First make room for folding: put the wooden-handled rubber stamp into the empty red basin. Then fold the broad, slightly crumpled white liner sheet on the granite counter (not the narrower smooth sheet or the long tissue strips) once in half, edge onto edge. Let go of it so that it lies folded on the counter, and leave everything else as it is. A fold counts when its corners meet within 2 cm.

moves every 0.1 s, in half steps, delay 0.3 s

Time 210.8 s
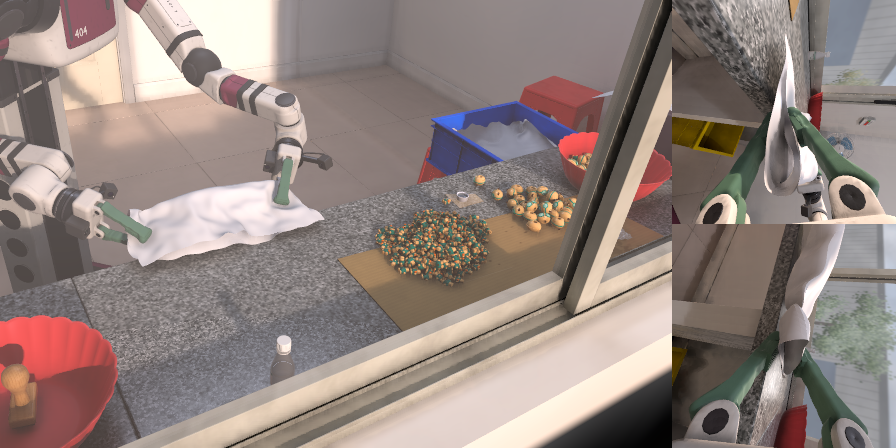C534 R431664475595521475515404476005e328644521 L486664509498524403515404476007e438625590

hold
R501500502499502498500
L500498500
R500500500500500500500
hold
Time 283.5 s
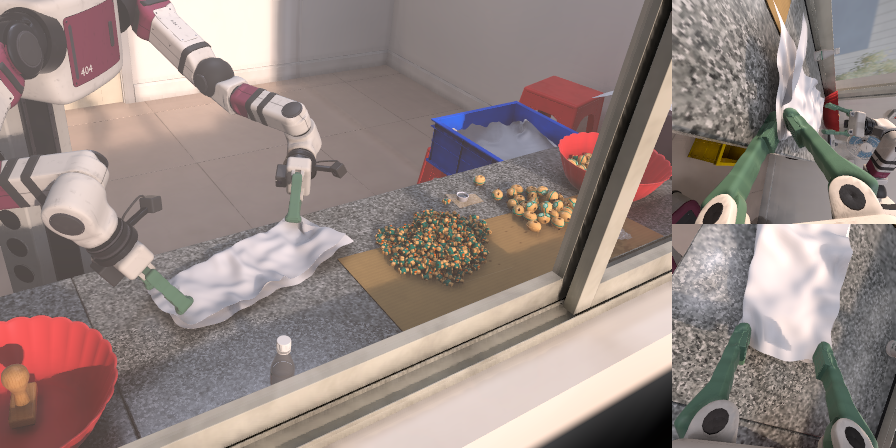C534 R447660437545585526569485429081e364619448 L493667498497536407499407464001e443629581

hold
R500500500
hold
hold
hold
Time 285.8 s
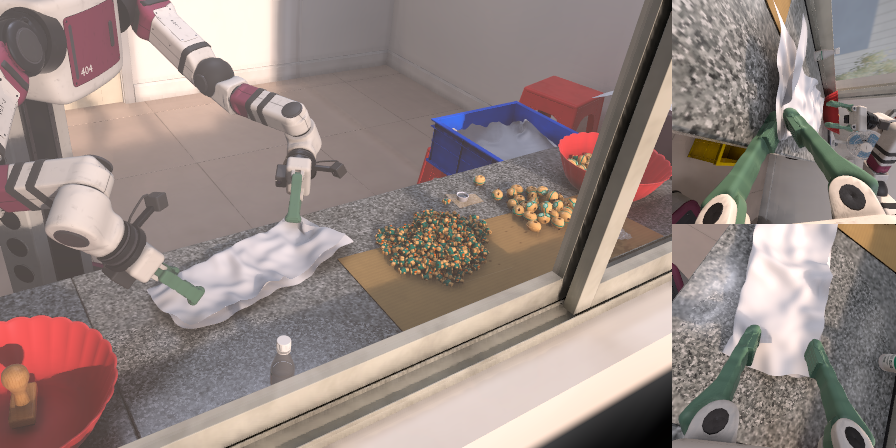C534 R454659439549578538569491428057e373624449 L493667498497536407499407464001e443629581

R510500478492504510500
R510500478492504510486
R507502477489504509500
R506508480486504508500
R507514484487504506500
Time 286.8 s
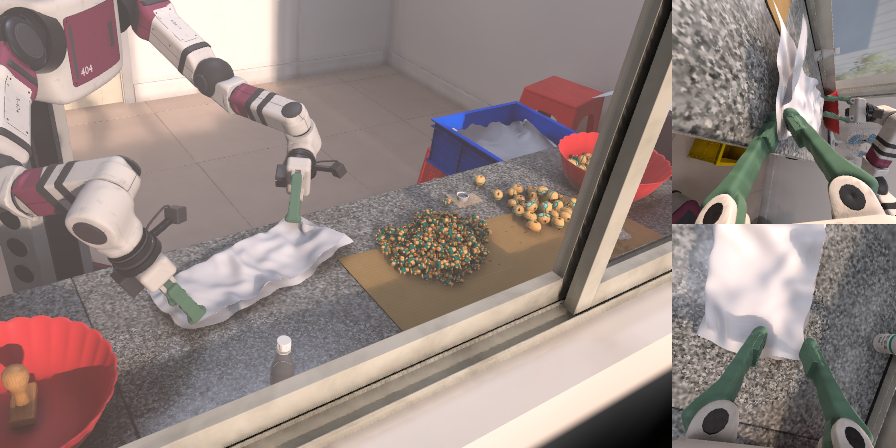C534 R457663430539589524567491426043e386626453 L493667498497536407499407464001e443629581

R501514502504500507500
hold
R500500500
hold
hold
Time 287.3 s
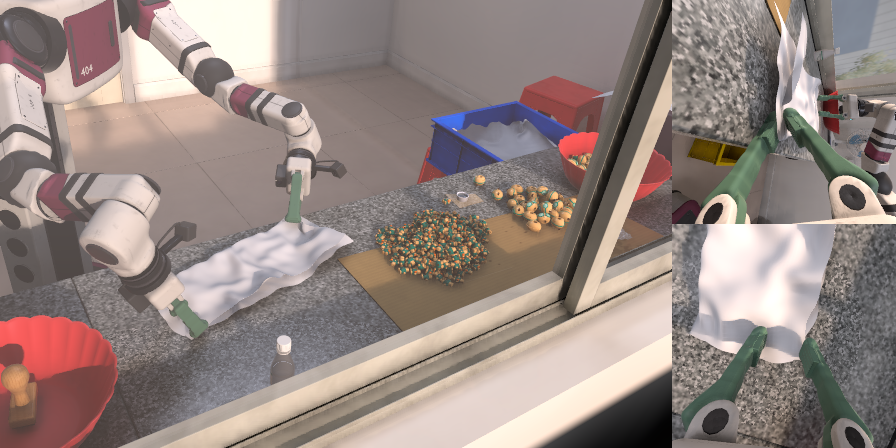C534 R457668430532590530567501426043e394625456 L493667498497536407499407464001e443629581

R500502500
R500504500501500502494
R498504501
R498504504501500502490
R496502505
R496502505502500499490
R497502502
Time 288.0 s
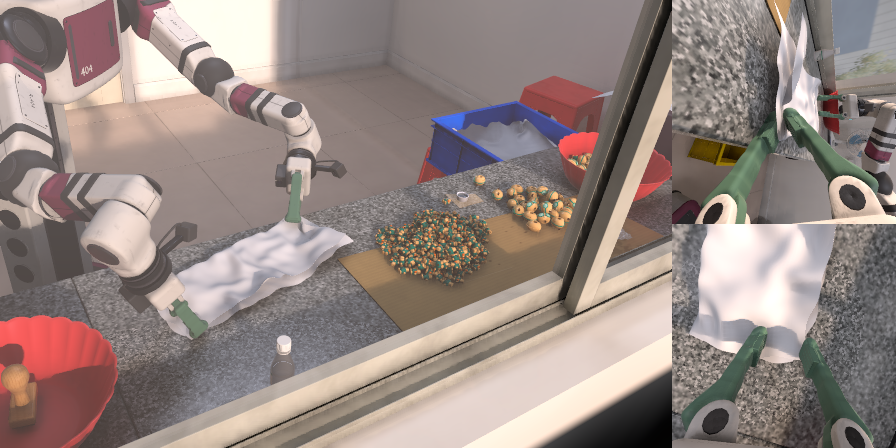C534 R457668430531590530567501426041e394626456 L493667498497536407499407464001e443629581

R498502504501500502497
R496502505
hold
hold
hold
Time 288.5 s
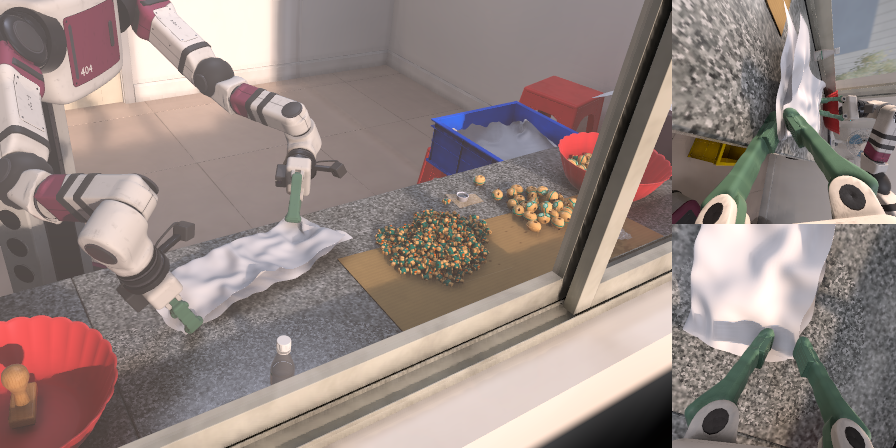C534 R456668431531590531567502426026e392626455 L493667498497536407499407464001e443629581

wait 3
R499498503509500506503
R498496504516500514510
R497496507515500512500
R495496508508500509517
R494498506501500502500
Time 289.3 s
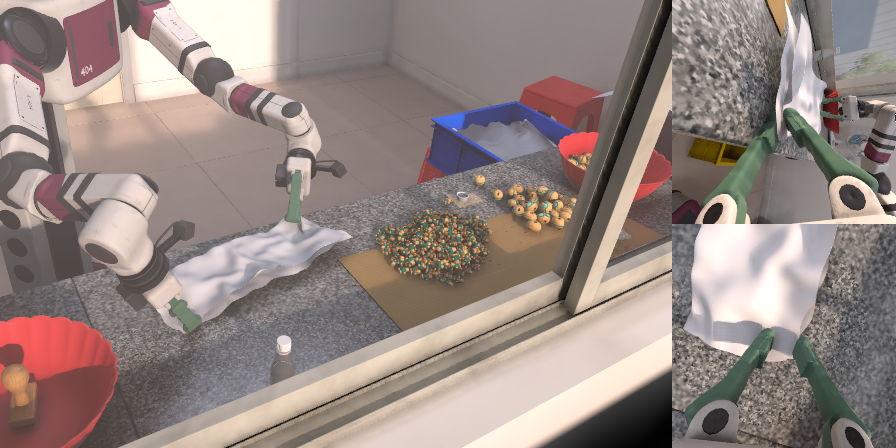C534 R455668432528590535567508426026e397623456 L492667498497536407499407464001e443629581

R496502505495500496500
R497508502489500490500
R498510501485500488500
R498510501488500489500
R500510500492500491500
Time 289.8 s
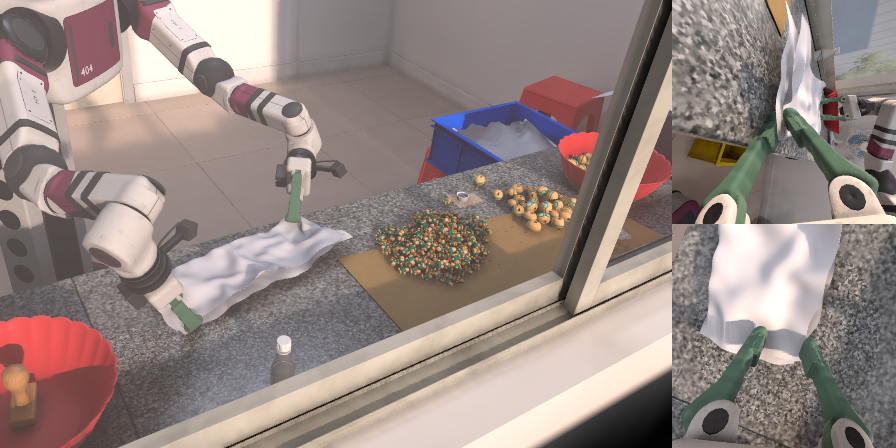C534 R454667433525589538567512426043e396624456 L493667498497536407499407464001e443629581

hold
hold
hold
hold
R500510500501500502500
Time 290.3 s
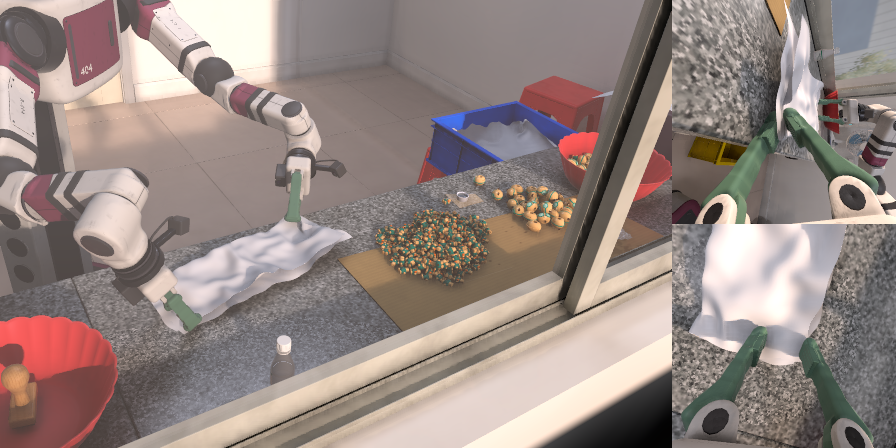C534 R454668433533590529567499426043e387628454 L492667498497536407499407464001e443629581

R500510500504500502494
R500510500504500502500
R499510503501500502490
R498510504
R496510505501500502490
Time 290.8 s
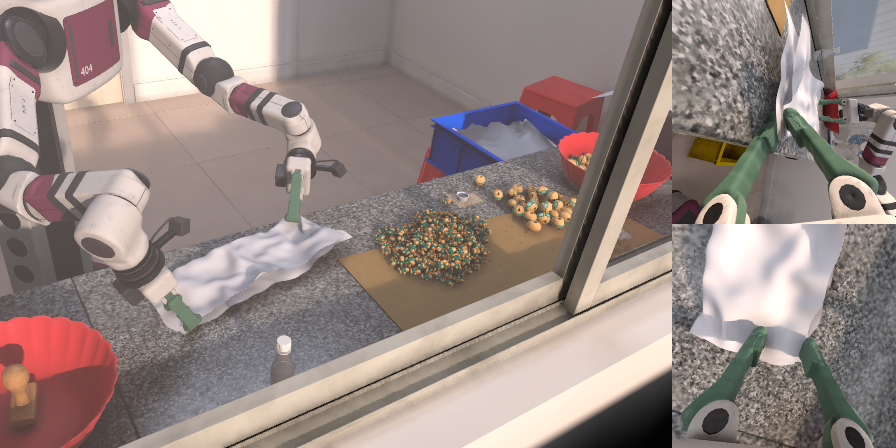C534 R454668433532590531567501426043e388628454 L492667498497536407499407464001e443629581

R496508505
R495510503503500501493
R495510503
R496510505502500503500
hold
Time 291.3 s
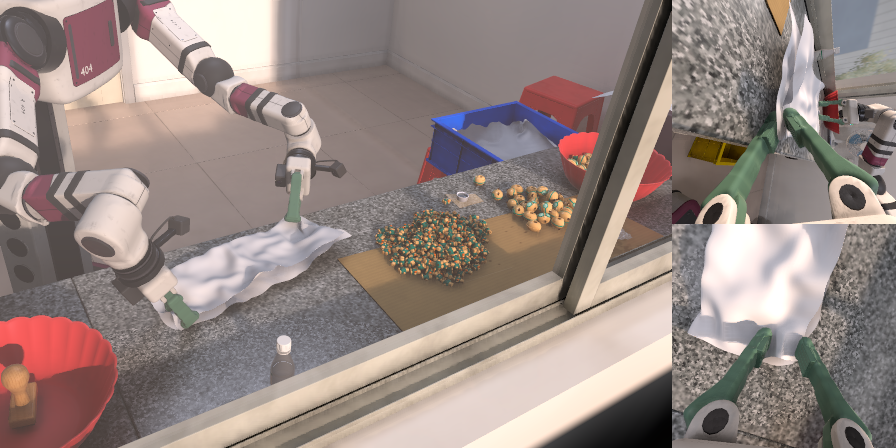C534 R454668434532590530567501426031e387628454 L492667498496536407499407464001e443629581

hold
hold
hold
hold
hold
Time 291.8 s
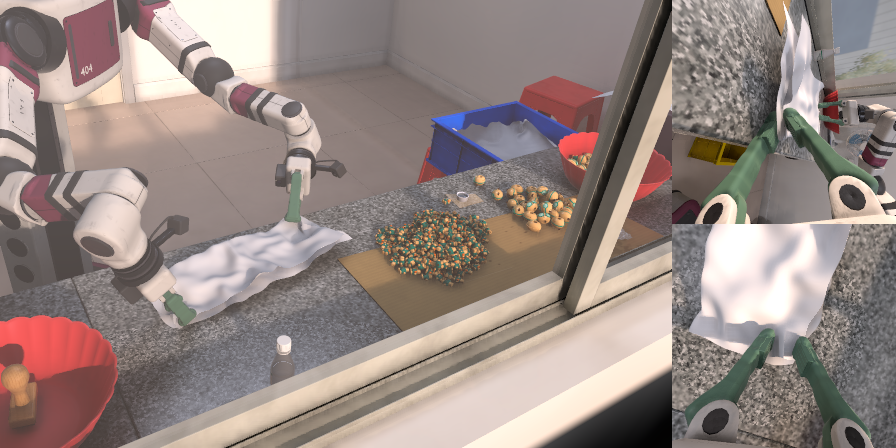C534 R453668435531590531567502426025e386628454 L492667498497536407499407464001e443629581

hold
hold
hold
hold
hold
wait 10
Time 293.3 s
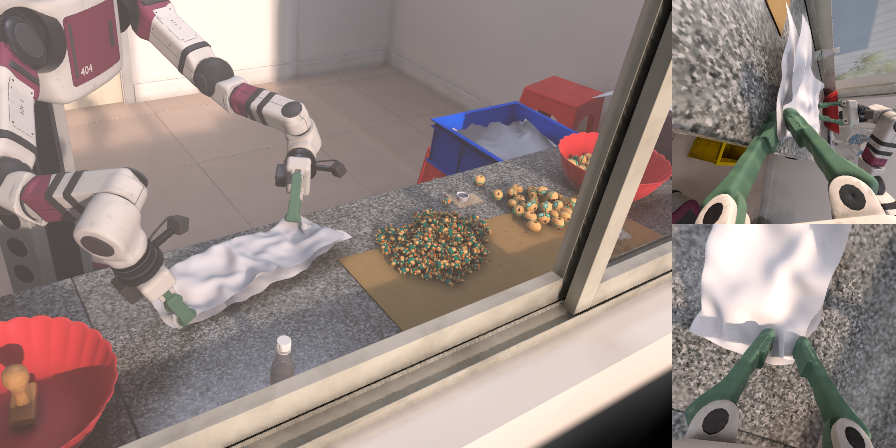C534 R453668435531590531567502426025e386628454 L492667498497536407499407464001e443629581

hold
hold
hold
hold
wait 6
R498508504503500501497
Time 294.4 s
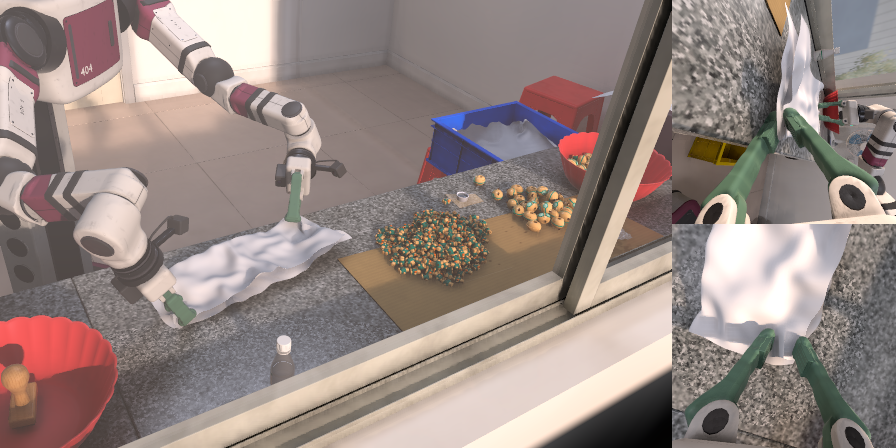C534 R453668435531590531567502426025e386628454 L492667498497536407499407464001e443629581

hold
R497510502
R498508501
R498498501500500500500
R500488500499500498503
R502478499500500496500
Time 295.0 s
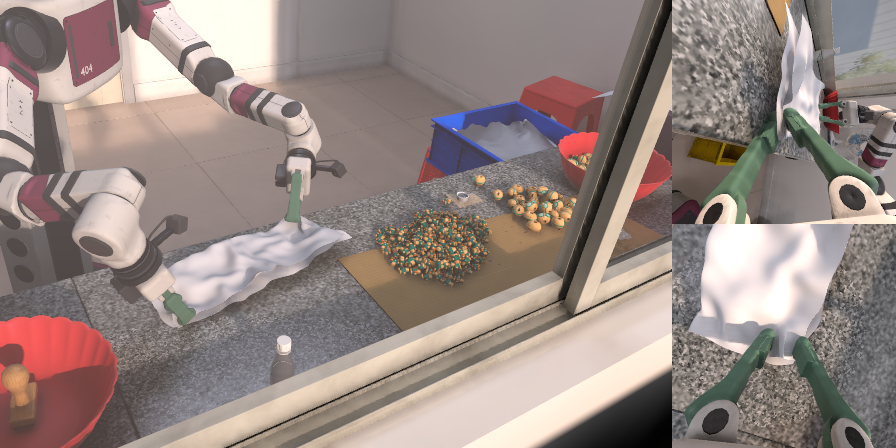C534 R453668435532590531567502426022e385628454 L492667498497536407499407464001e443629581

R502474499500500493508
R498476497501500490500
R497476495504500488514
R496476493506498487500
R496478493507498489500
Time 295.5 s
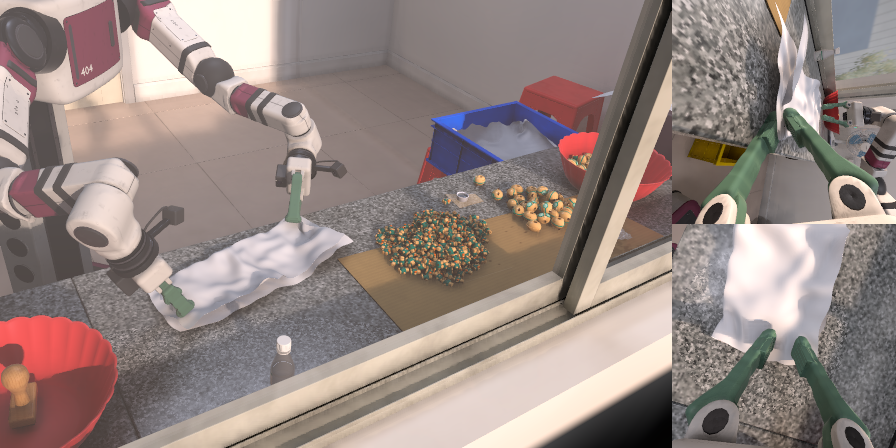C534 R453663435536588530567498426022e381626452 L493667498497536407499407464001e443629581

R496486498
R497496499501500497500
R500500500
hold
hold
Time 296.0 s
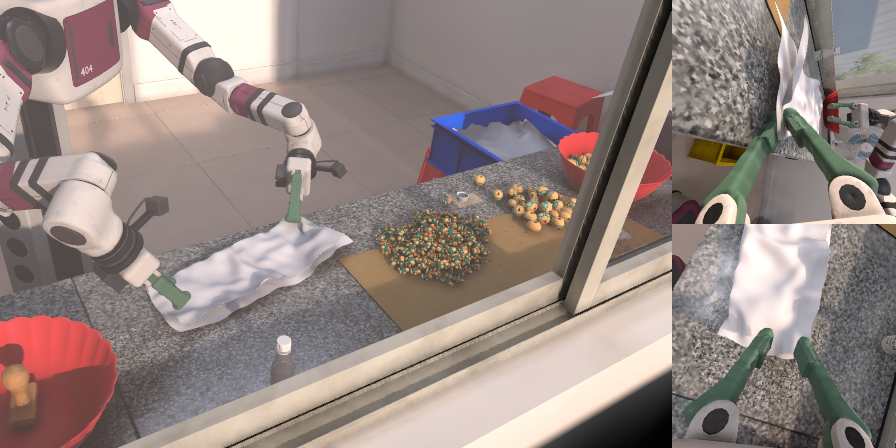C534 R452659433543584534567496426036e377622449 L493667498497536407499407464001e443629581

hold
R505502497494506499510
R510506494486512497520
R512508493483516496500
R512508493485518498527
R509510492486520500500
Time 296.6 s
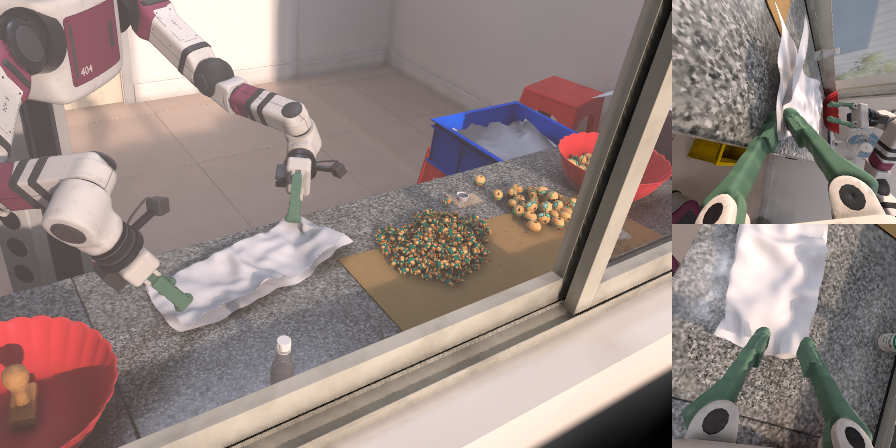C534 R452659433544584530565493424036e376623449 L493667498497536407499407464001e443629581

R508512490487522501520
R506516491489522502500
R506520494492520503500
R502522496492514503500
R502522499493506500500
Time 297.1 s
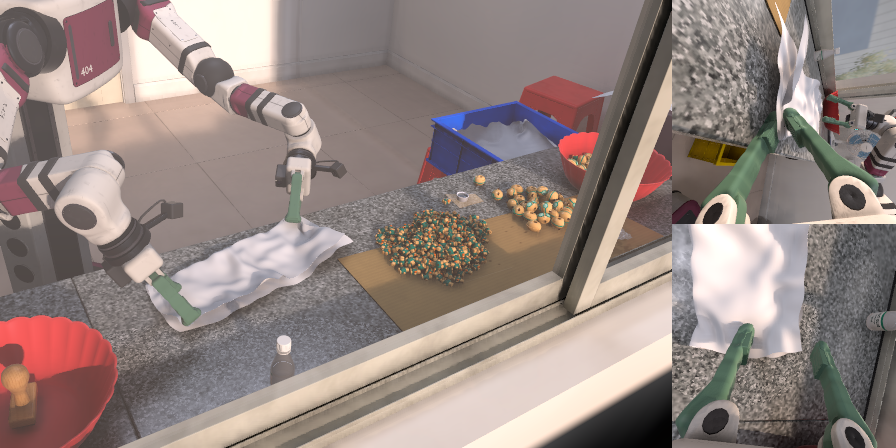C534 R455662430548587508548481414074e373629451 L493667498497536407499407464001e443629581

R500514500
hold
hold
hold
R501510502508492505495
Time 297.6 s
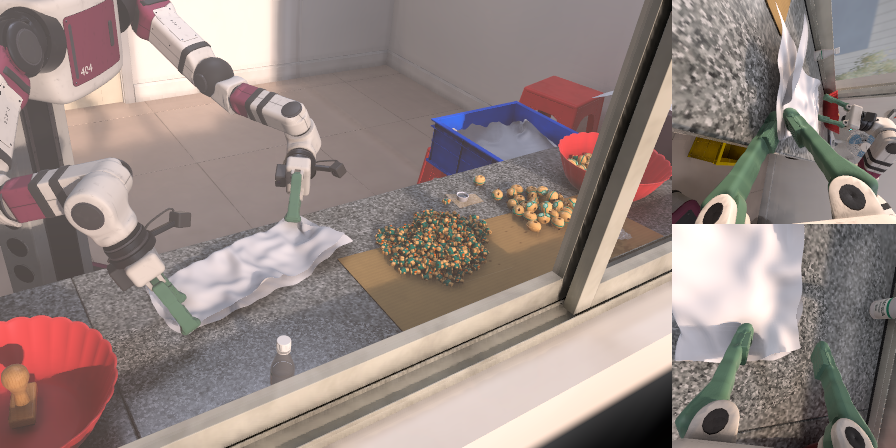C534 R456666430549587501543477413074e373633453 L492667498497536407499407464001e443629581

R503514505514486508491
R501516506515486509500
R500516507516488511488
R500516504516488511500
R502516503515490509492
R500514504511494507500
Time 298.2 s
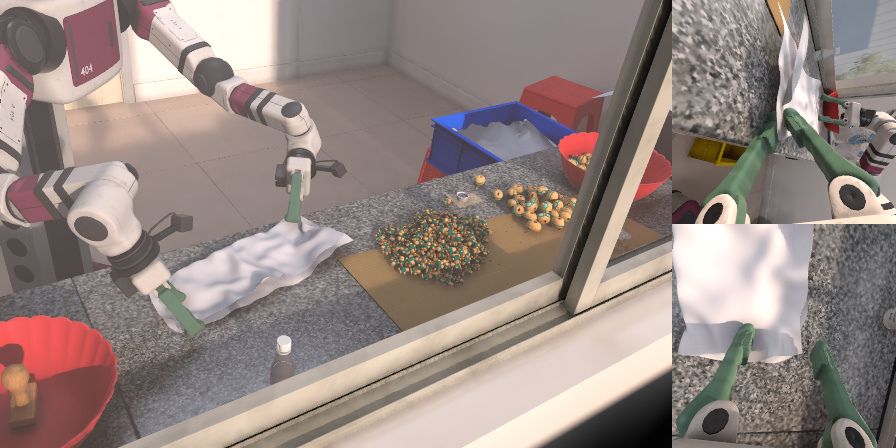C534 R456667431542590516552491415065e380630454 L492667498497536407499407464001e443629581

R498512504505498504492
R498510504
R496510505501500502490
R496510505501500502495
R496510505503500501495
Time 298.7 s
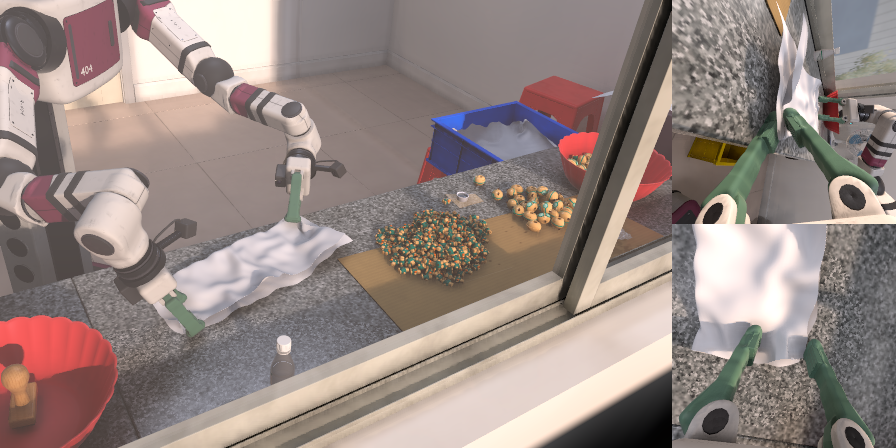C534 R456668433536590525556501417051e386629454 L492667498497536407499407464001e443629581

R496510505
R494510506501498502490
R494510506501498502490
R494510506503500501490
R494510506504500502500
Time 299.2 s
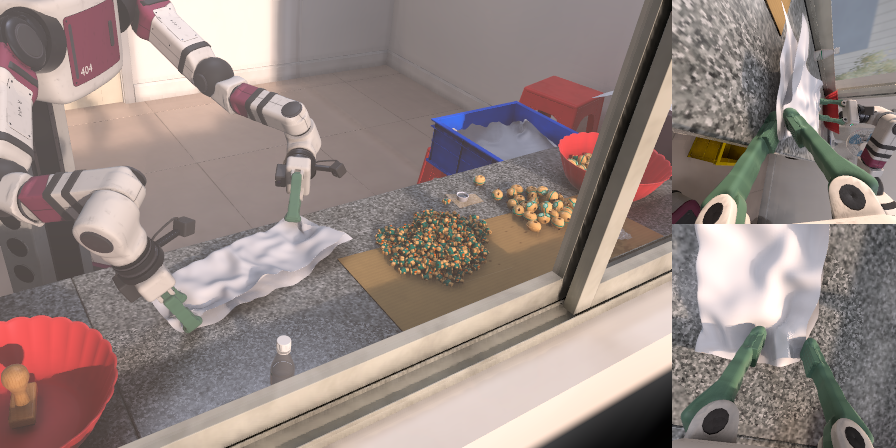C534 R455668434536590525556500417044e384630454 L492667498497536407499407464001e443629581

R496510505504500502493
R496508505
R496508505
hold
hold
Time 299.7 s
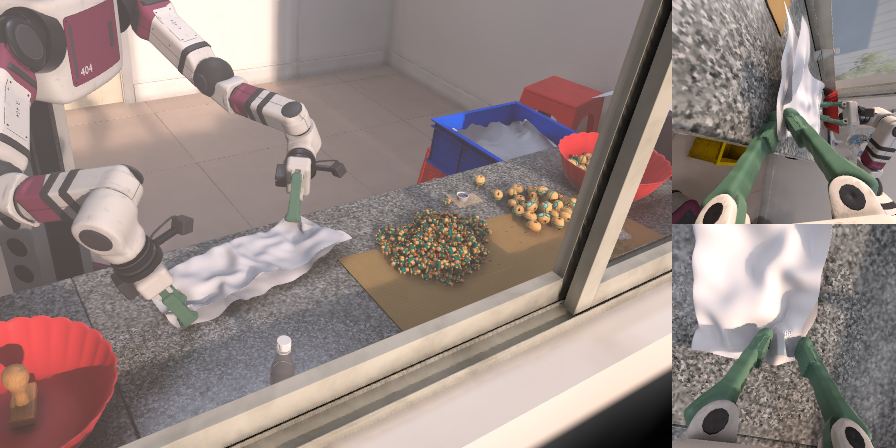C534 R454668435536590525556501417028e382630454 L492667498497536407499407464001e443629581

hold
R498496501500498500503
R500486500501498497507
R502476499501498494500
R501472497500498493512
R498474497502496492500
R494474494504494491504
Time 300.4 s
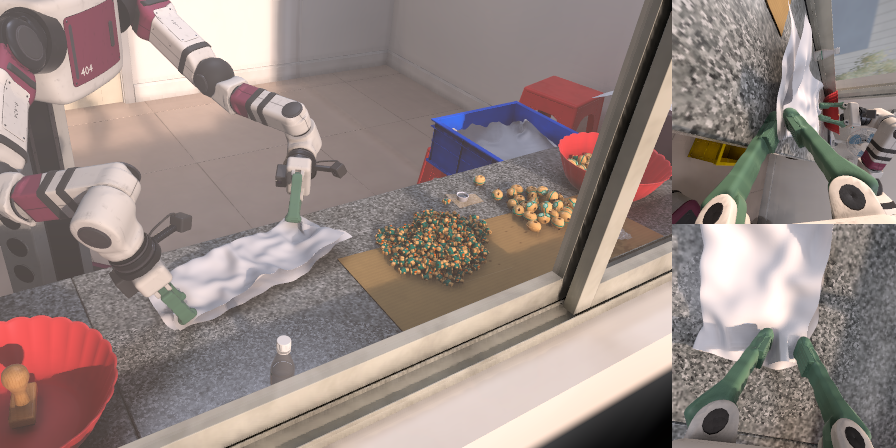C534 R454667435537589526556500417028e381629453 L493667498497536407499407464001e443629581

R493474493504492488500
R493476493504492488500
R495486496503494493500
hold
hold
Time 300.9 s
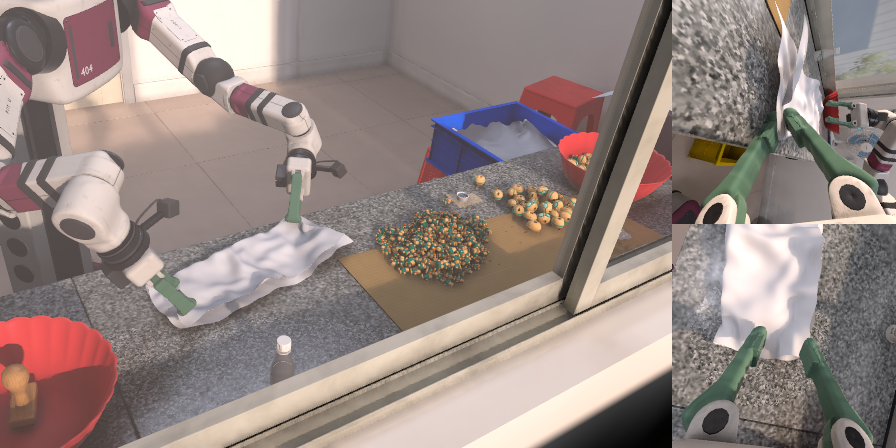C534 R453660434543585529560497420044e377624450 L493667498497536407499407464001e443629581

R500500500
R501498502500500500509
R514484515500498500500
R529472531499494498524
R544476553497494499500
R555488570498494501500
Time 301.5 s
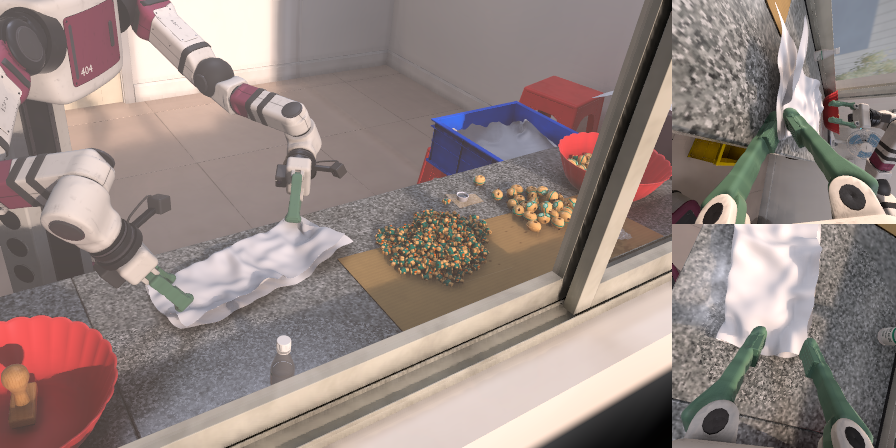C534 R453657433545584531562496422044e377622449 L493667498497536407499407464001e443629581

R559498576499494503500
R560504578499494503500
R558508579499496503500
R558508579499496503500
R557508577501496502500
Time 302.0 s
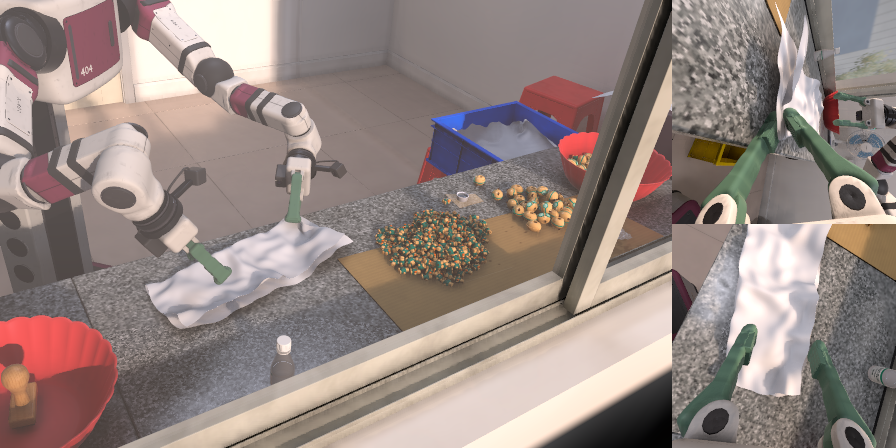C534 R466653450542585533566496425068e391629456 L493667498497536407499407464001e443630581

R555510574501496502500
R543520558499498503500
R530532540499498506500
R516542523499498506500
R508544509499500506500
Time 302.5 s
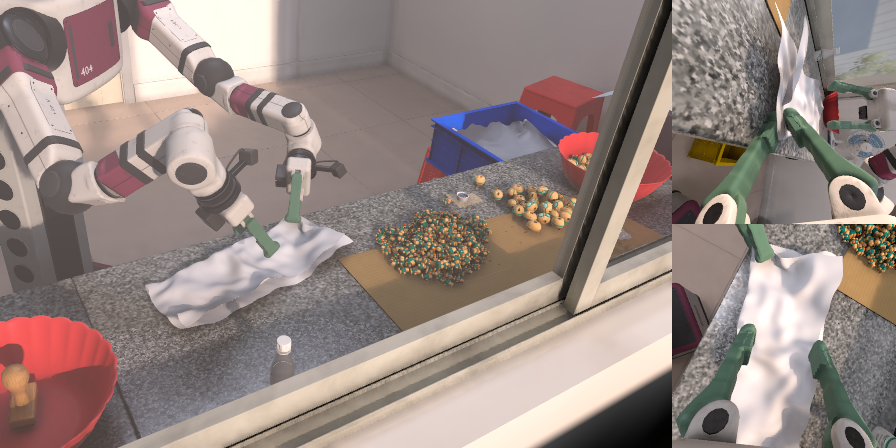C534 R482656471539585535569498428068e408636472 L493667498497536407499407464001e443629581

R502534503
R501522502
R500518500
R500516500
R500510500
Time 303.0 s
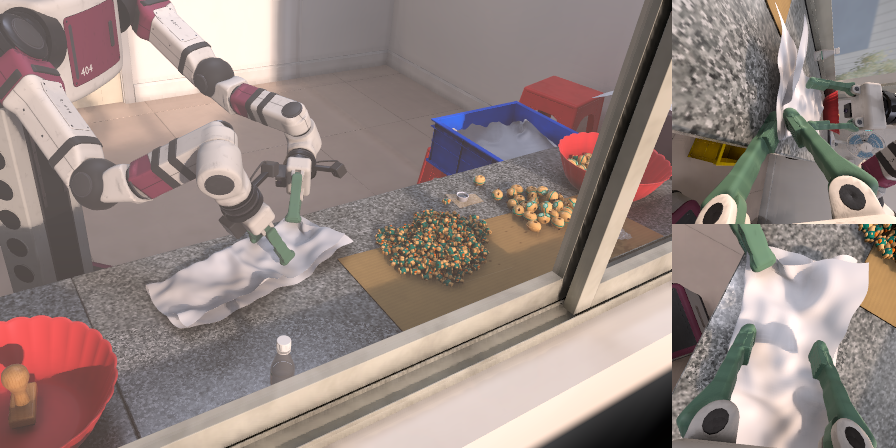C534 R485666476535587534570500428068e411640478 L493667498497536407499407464001e443629581

hold
hold
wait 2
L502496499496500500510
L501492497491500501515
L500490500491500501500
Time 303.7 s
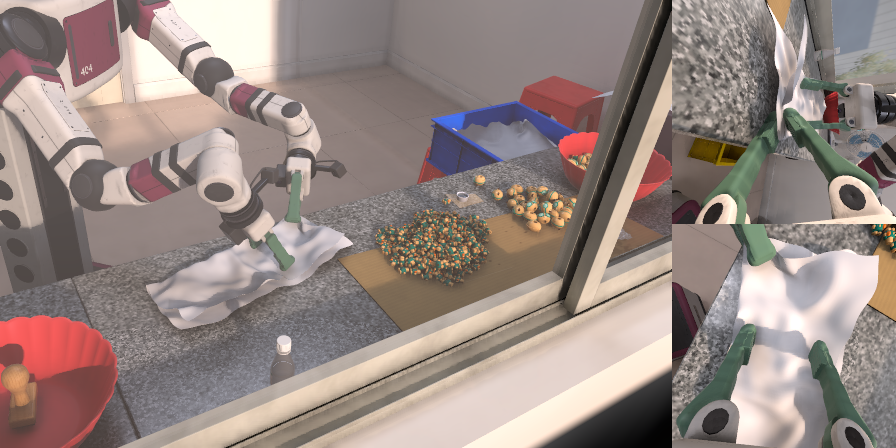C534 R485668476535587534570500428068e411640478 L492667498497536407499407464001e443629581

L501490502491500501521
L501490509490500499500
L502492518490500499511
L501496528494500501500
L503500536494500501500
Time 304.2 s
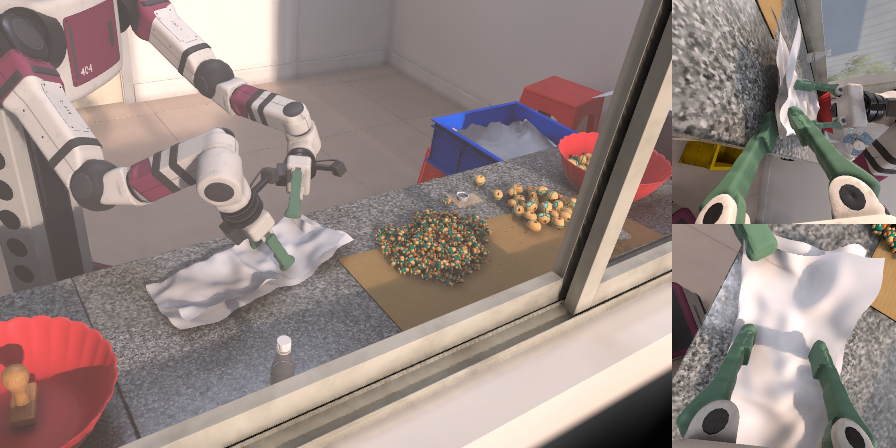C534 R485668475535587534570500428068e411640478 L493664498497529404499404471020e443632583

L503500538
L502498537
L503498536497500499500
L503498536496500500503
L503496536
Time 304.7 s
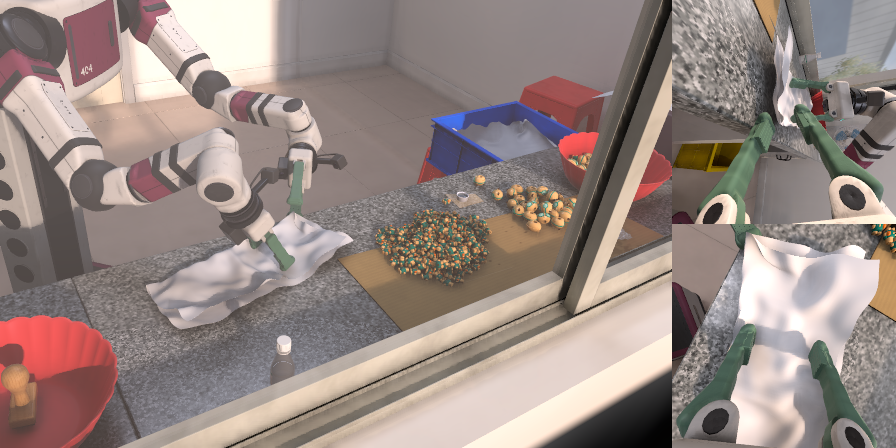C534 R485668476535587534570500428068e411640478 L493663507497524403499403476027e440642589

L505492535498498501500
L506486532
L507484531498498501500
L509482530497498499500
L508484528497496499500
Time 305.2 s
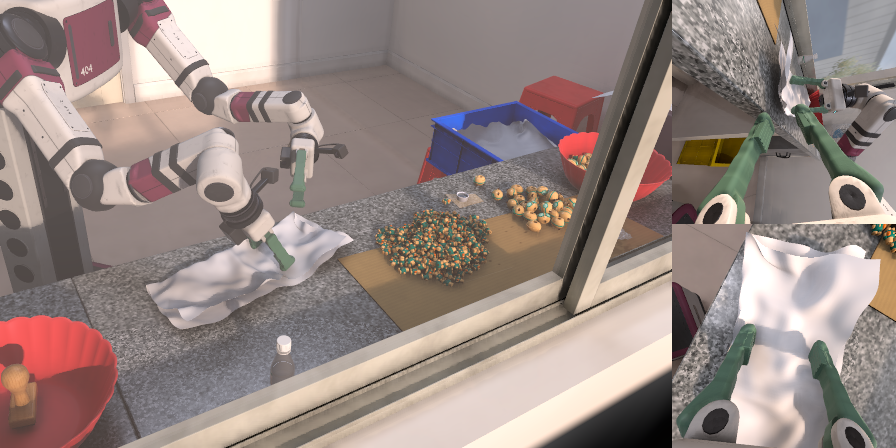C534 R485668476535587534570500428068e411640478 L494662516498522403500402478030e438647595

L503490517
L500498504
hold
L502500499
hold
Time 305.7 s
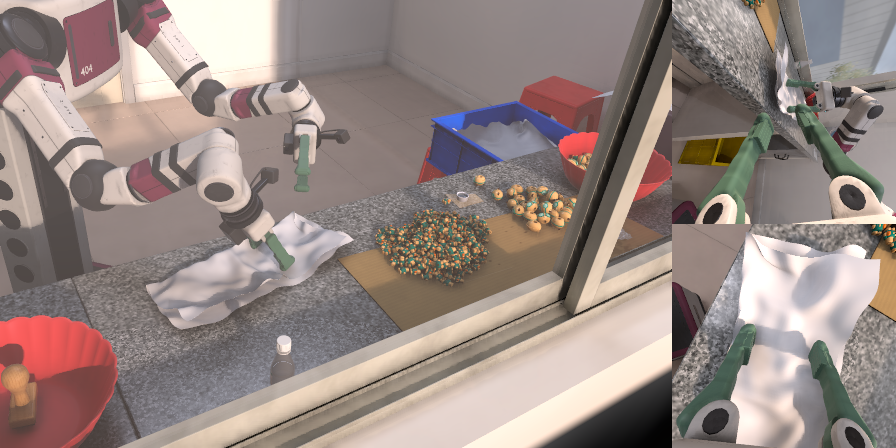C534 R485668476535587534570500428068e411640478 L495657523501521402500402479030e437650600

hold
hold
L499498498
hold
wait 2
R500500500 L502498499
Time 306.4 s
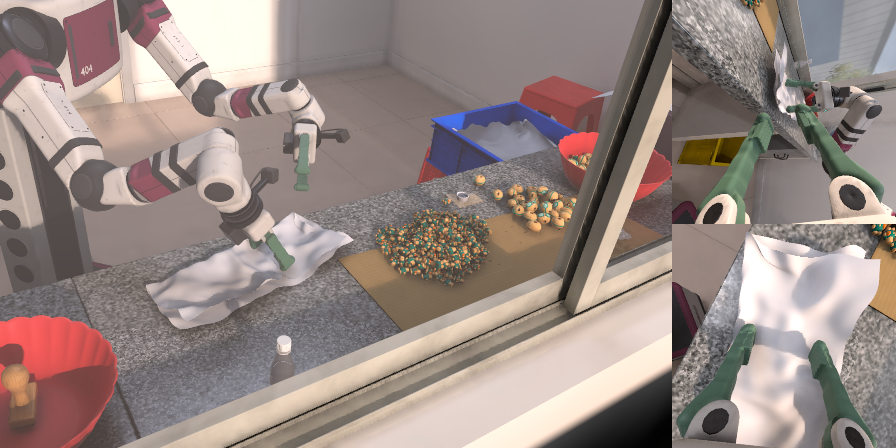C534 R485668475535587534570500428068e411640478 L495657523500521402500402479030e437650600

R500490500e499486503 L502486499e503482501
R500472500e499468503 L501470502e501464502
R498456501e500456500 L498456501e500456500
R498446501e502454499 L498446501e500456500
R500446500e502454499 L498446501e502456499
R500454500e502456499 L500454500e500456500
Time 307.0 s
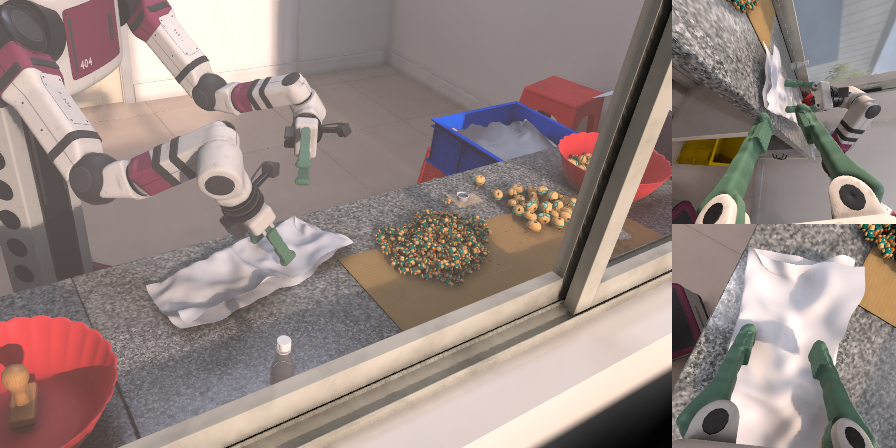C534 R485662475535587534570500428068e411634478 L496651523500521402500402479030e437644600

R500458500e500458500 L500458500e500458500
R500458500e500460500 L500458500e502458499
R500460500e500460500 L500462500e500460500
R500470500e499464503 L500470500e500460500
R500484500e498476504 L500484500e500472500
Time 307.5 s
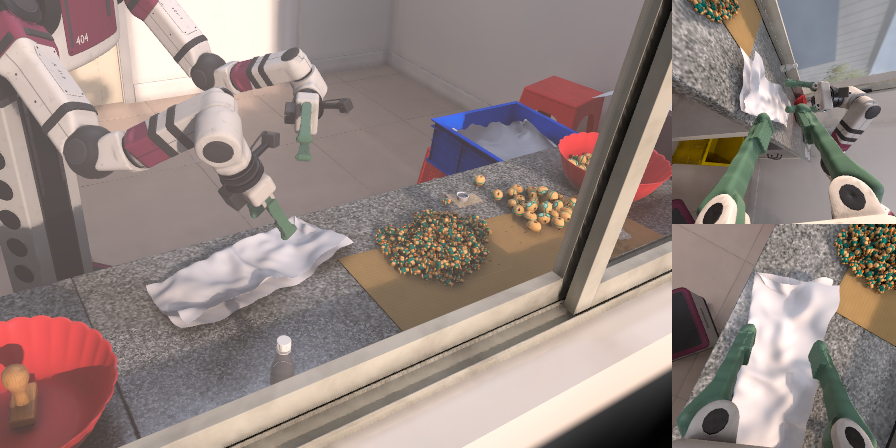C534 R485649475535587534570500428068e411622478 L495638523500521402500402479030e437632600

hold
hold
R500500500
hold
L498498501
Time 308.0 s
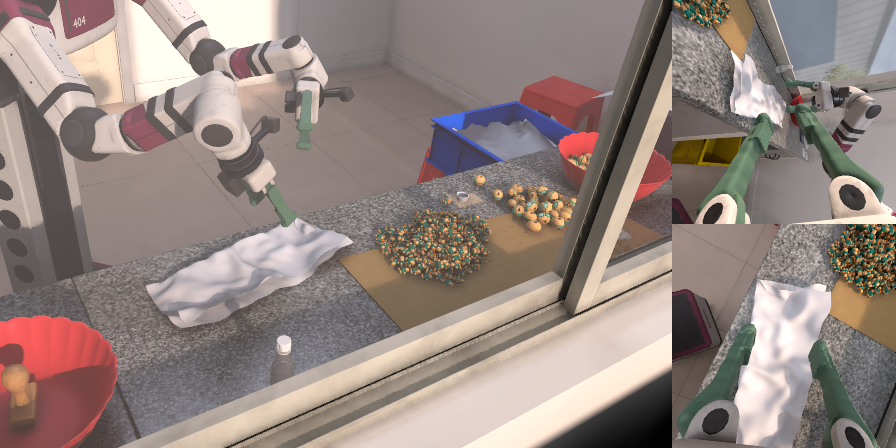C534 R485645475535587534570500428068e411617478 L495634523500521402500402479030e437626600

R495506496496500505500
R490516492490500511500
R485528488483500515500
R481536481478500521500
R478538480477500524500
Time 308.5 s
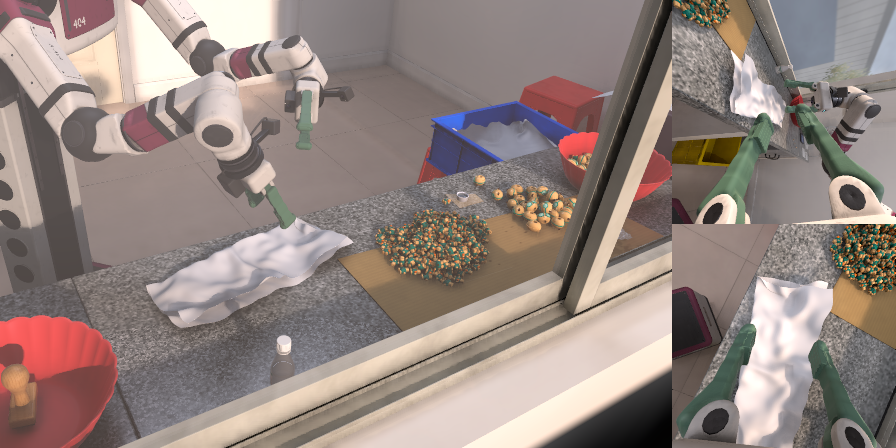C534 R484647475532590531570500428068e412617479 L495634523500521402500402479030e437626600

R478538480477500524500
R476538480475500525500
R477536481477500524500
R483530484479500520500
R489522490483500515500
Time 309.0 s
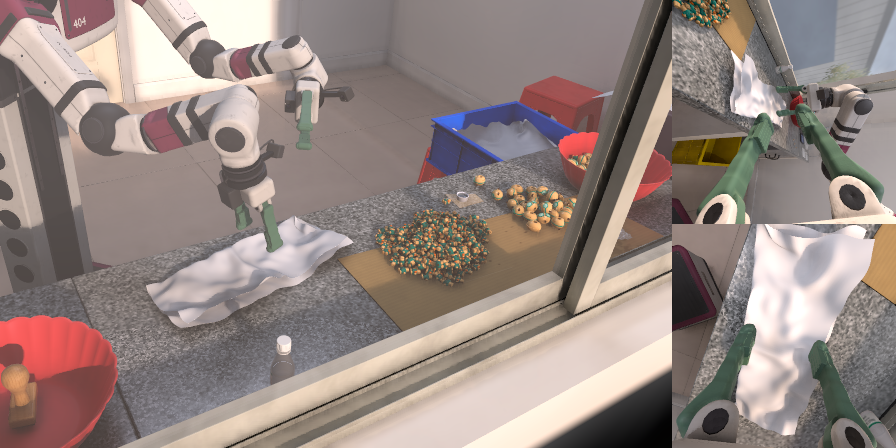C534 R478657469511599511570500428068e417617487 L495634523500521402500402479030e437626600

R494518494491500508500
R493520497
R496522498
R499524498
R500516500
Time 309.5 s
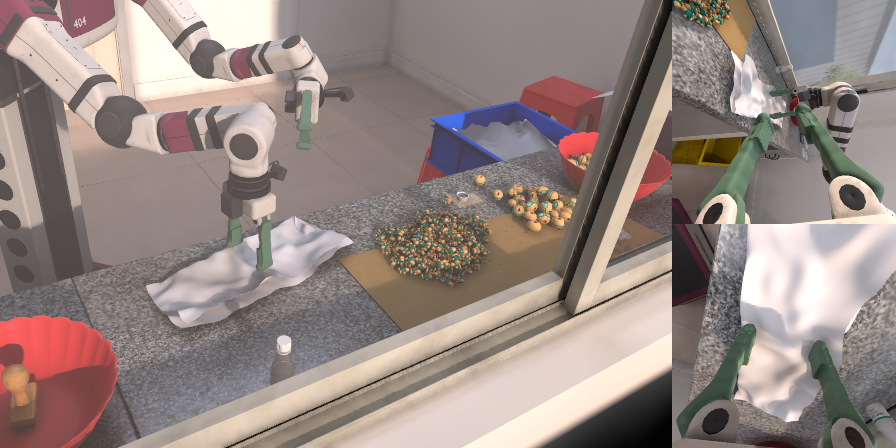C534 R475664467500600500570500428068e420617491 L495634523500521402500402479030e437626600

hold
hold
hold
hold
hold
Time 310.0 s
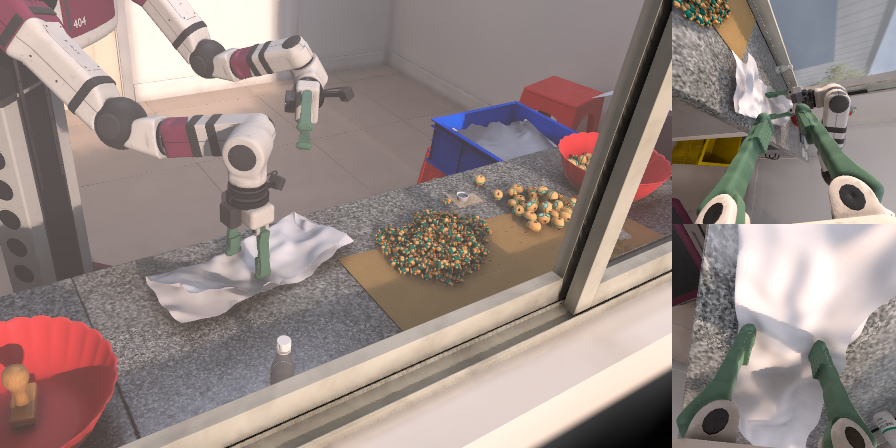C534 R475667466500600500570500428068e419617492 L495634523500521402500402479030e437626600

hold
hold
R500502500
R500504500
R500506500
R500506500
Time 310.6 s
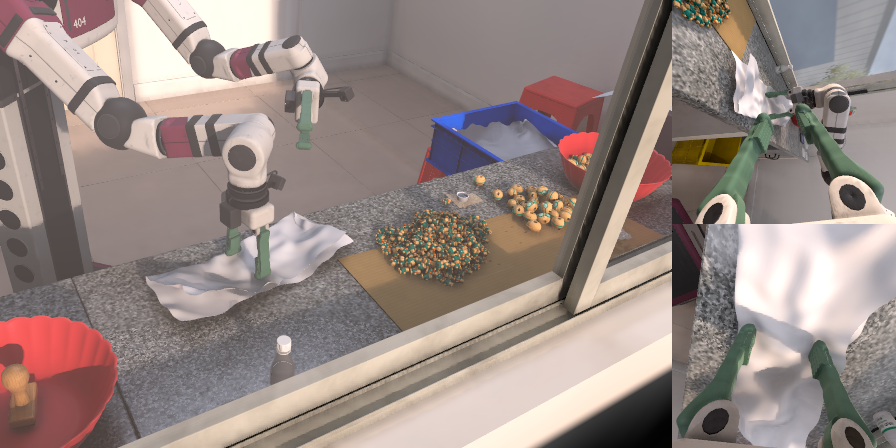C534 R475668466500600500570500428068e419617492 L495633523500521402500402479030e437626600

R500506500
R500508500
R500508500
R500508500
R500510500
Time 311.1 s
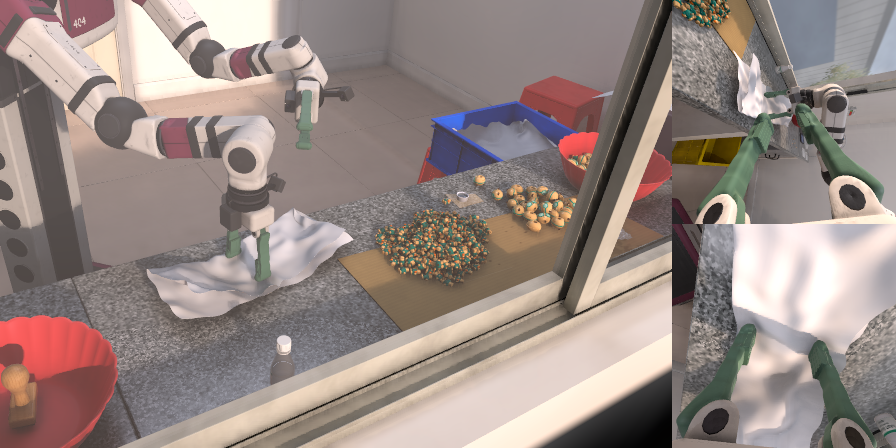C534 R475669466500600500570500428068e420617492 L495633523500521402500402479030e437626600

R500512500
R502502499
R500500500
hold
hold
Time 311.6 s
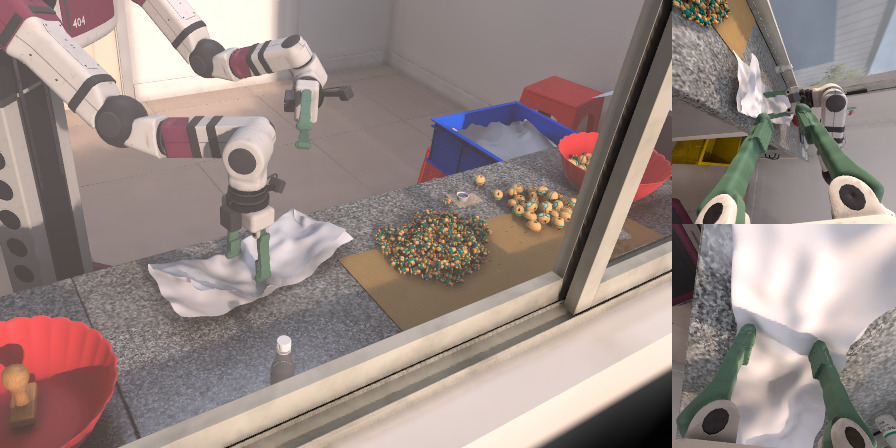C534 R475669466500600500570501428068e420617492 L495633523500521402500402479030e437626600

hold
hold
hold
hold
hold
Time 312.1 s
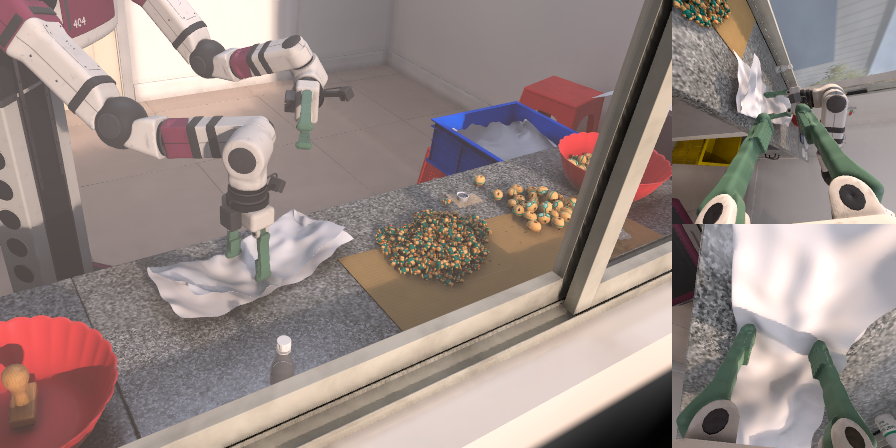C534 R475669466500600500570500428068e420617492 L495633523500521402500402479030e437626600

hold
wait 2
R491504494500502500500
R482506490500504500500
R477506486500504500500
R474506485498506501500
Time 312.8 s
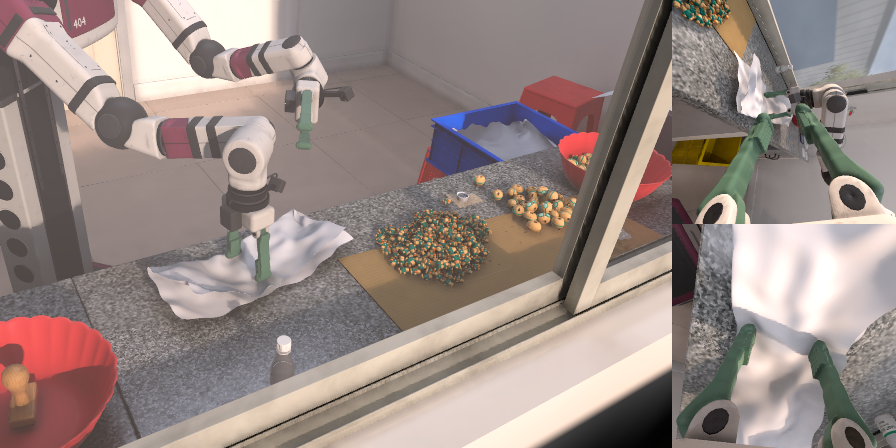C534 R475669466500600500569500428068e419618492 L495633523500521402500402479030e437626600

R474506485498506501500
R475506487500508500500
R478506488500516500500
R481506488500524500500
R483506492500528500500
